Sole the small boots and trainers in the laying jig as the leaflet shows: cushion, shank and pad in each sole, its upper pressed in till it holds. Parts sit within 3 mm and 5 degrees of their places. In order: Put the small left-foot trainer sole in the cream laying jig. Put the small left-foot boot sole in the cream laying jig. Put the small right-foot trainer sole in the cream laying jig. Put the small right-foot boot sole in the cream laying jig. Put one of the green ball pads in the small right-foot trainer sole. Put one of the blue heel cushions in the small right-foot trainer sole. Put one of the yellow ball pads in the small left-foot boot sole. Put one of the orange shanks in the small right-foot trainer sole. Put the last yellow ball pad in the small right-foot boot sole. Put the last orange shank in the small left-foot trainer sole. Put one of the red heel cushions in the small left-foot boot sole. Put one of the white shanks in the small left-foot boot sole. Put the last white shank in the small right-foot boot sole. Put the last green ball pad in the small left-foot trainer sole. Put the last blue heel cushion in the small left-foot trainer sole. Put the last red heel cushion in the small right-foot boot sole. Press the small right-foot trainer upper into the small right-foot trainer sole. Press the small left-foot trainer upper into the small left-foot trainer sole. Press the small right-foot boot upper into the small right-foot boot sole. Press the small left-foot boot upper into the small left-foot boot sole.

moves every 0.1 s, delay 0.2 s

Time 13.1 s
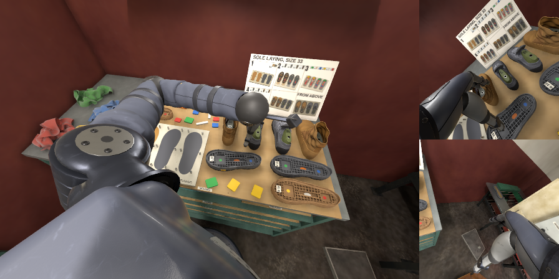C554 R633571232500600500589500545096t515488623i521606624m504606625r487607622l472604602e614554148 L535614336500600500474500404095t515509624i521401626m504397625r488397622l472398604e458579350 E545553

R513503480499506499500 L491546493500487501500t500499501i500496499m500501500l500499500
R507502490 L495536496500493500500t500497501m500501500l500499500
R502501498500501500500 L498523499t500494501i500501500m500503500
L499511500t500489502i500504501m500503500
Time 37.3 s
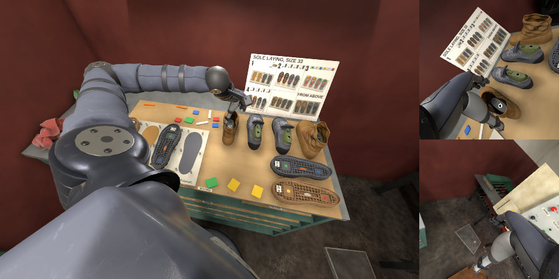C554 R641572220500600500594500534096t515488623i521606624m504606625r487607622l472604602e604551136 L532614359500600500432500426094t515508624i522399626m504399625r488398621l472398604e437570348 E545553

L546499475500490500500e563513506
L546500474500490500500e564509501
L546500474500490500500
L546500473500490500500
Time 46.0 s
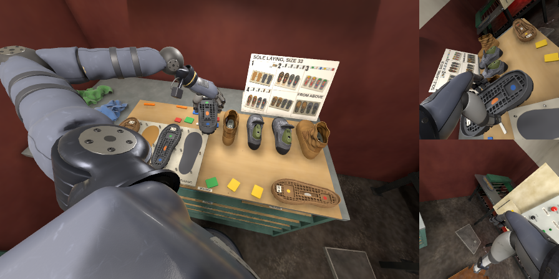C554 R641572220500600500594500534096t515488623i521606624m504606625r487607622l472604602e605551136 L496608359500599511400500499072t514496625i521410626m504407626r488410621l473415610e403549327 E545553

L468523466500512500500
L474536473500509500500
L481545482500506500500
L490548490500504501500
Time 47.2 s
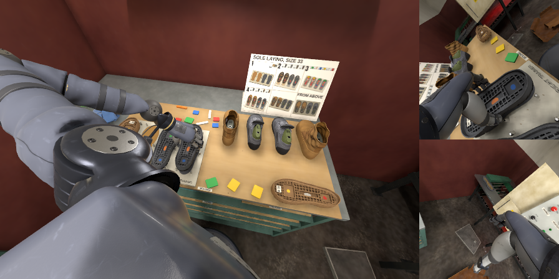C554 R641572220500600500594500534096t515488623i521606624m504606625r487607622l472604602e604551136 L477641340502599512402499522072t516496625i521410626m504407626r488411621l473415610e396544318 E545553

L500511498506500498500
L500513497505500498500
L500513498
L501511500
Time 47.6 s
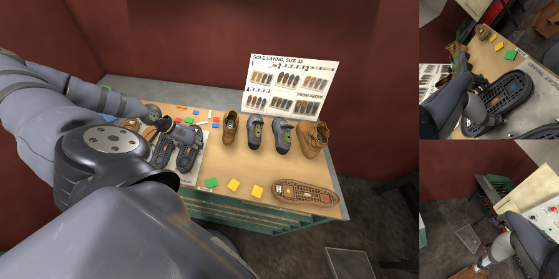C554 R641572220500600500594500534096t515488623i521606624m504606625r487607622l472604602e604551136 L478645340504598518402500521072t516496625i521410626m504407626r488411621l473414610e397544319 E545553

L500508500
hold
L500501499
hold
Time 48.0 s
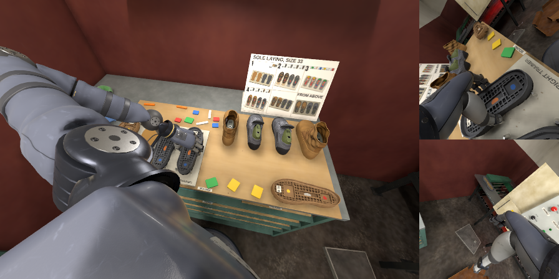C554 R641572220500600500594500534096t515488623i521606624m504606625r487607622l472604602e604551136 L478649340504598518402500522072t515496625i521410626m504407626r488411621l473414610e398546321 E545553

hold
L500500500
L500499501500501500500
hold
L500501501
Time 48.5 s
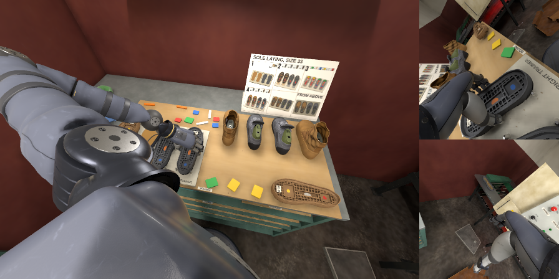C554 R641572221500600500594500534096t515488623i521606624m504606625r487607622l472604602e604551136 L478648340504598518402500522072t515496625i521410626m504407626r488411621l473414610e398546321 E545553

hold
hold
hold
L500501500t500473498i500517500m500510499l499497499
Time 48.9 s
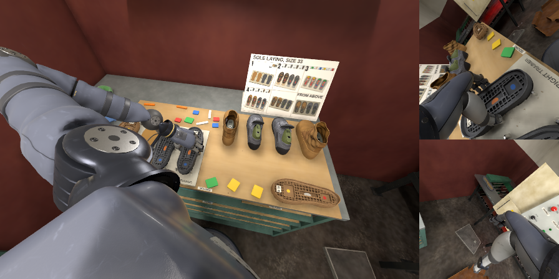C554 R641572221500600500594500534096t515488623i521606624m504606625r487607622l472604602e604551137 L478649340504598518403500522072t516496625i521410626m504407626r488411621l473414610e398546322 E545553

Lt500491500i500506500m500503500r500501500l500499500
Lt500501500i500499500m500499500r500499500
Lt500502500i500498500m500498500r500497500l500498499
Lt500503500i500497500m500497500r500496500l500497499
Lt500503500i500496500m500496500r500494500l500496499
Lt500509500i500494501m500492500r500489500l500490496
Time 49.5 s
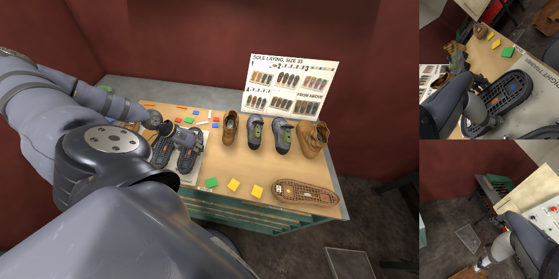C554 R641572221500600500594500534096t515488623i521606624m504606625r487607622l472604602e604551136 L478649340504598518403500522077t516499625i521407625m504405626r488411621l473413610e398546322 E545553

Li500493500m500495500r500490500l500490496
Lr500493500
Ll499494497
Lr500499500
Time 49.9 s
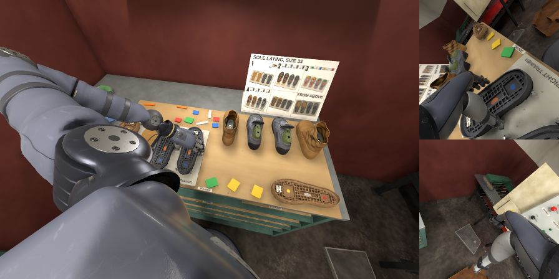C554 R641572220500600500594500534096t515488623i521606624m504606625r487607622l472604602e604551136 L478649340504598518403500522093t516507624i521400626m504399626r488399621l473403606e398546322 E545553

Lt499500500
Lr500501500
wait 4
L500500499
hold
hold
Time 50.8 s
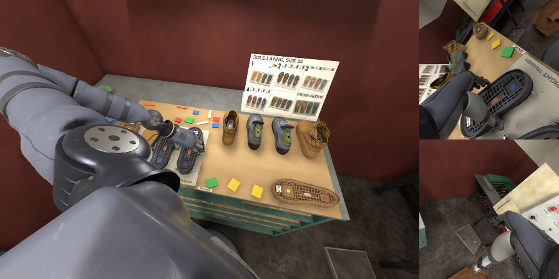C554 R641572221500600500594500534096t515488623i521606624m504606625r487607622l472604602e604551136 L478649340504598518403500522092t515508624i521402627m504399626r488398621l473401605e398546322 E545553

hold
L499490500
L499479500
L500469499
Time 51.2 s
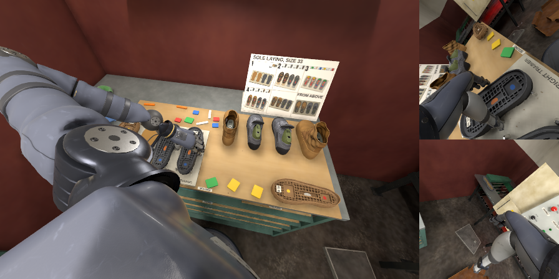C554 R641572220500600500594500534096t515488623i521606624m504606625r487607622l472604602e604551136 L478648340504598518403500522092t515508624i521402627m504399626r488398621l472401605e398546322 E545553

L501463500
L504456504499498501500e490489480
L509452510499496501500
L519458519499494500500
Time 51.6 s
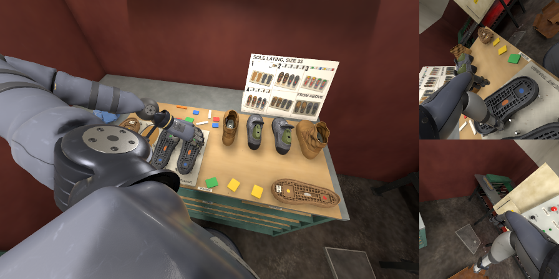C554 R641572221500600500594500534096t515488623i521606624m504606625r487607622l472604602e604551137 L478631340503598518402500521092t515508624i521402627m504399626r488398621l472401605e393540313 E545553

L528468527499492500500
L535479533499490500500
L539488536498488500500
L541495537498487500500
